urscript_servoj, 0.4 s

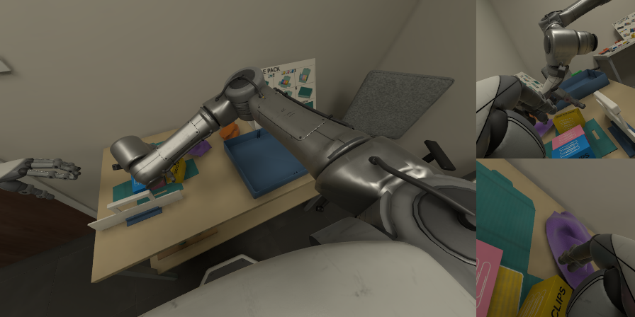R joints 88 14 -96 100 58 -97 121, 580 79 64, -7 -21 -97, 95 -30 0, 104, tips 8 -16 131, 26 125 129, 6 128 133, -11 47 60. L joints 32 71 -22 80 141 -88 -72, 547 401 152, -12 -50 -86, -10 86 -49, 104, tips 9 10 133, 25 -112 135, 6 -112 136, -11 -113 131. Torso joints 675. Base. Camera 127 -24 588, 59 -23 -78, -36 -93 0
servoj([1.5431, 0.2512, -1.6835, 1.7487, 1.0141, -1.6997, 2.1074]) # right
rq_move(0) # right
set_thumb([0.008, -0.016, 0.131]) # right
set_index([0.026, 0.125, 0.129]) # right
set_middle([0.006, 0.128, 0.133]) # right
set_ring([-0.011, 0.047, 0.060]) # right
servoj([0.5652, 1.2402, -0.3820, 1.4032, 2.4684, -1.5416, -1.2571]) # left
rq_move(0) # left
set_thumb([0.009, 0.010, 0.133]) # left
set_index([0.025, -0.112, 0.135]) # left
set_middle([0.006, -0.112, 0.136]) # left
set_ring([-0.011, -0.113, 0.131]) # left
set_torso([0.675])
set_base([0.000, 0.000, 0.0000])

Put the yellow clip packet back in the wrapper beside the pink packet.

servoj([1.5907, 0.0706, -1.7257, 1.4855, 1.1703, -1.8284, 1.8954]) # right
set_index([0.026, 0.126, 0.130]) # right
set_middle([0.006, 0.127, 0.133]) # right
set_middle([0.006, -0.112, 0.135]) # left
set_base([0.000, 0.000, -0.0005])
